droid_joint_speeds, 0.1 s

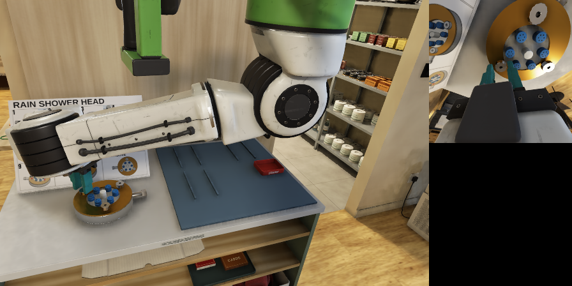R joints -75 76 101 69 -80 -75 52, 777 320 917, 0 -1 -100, -76 -65 0, 31. Torso joints 533. Base. Camera -5 287 1463, 78 -41 -47, -43 -90 7

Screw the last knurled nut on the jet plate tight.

[-0.04, -0.09, -0.14, 0.03, 0.15, -0.08, -1.71, 0.67, 0.000, 0.000, 0.000, 0.00]
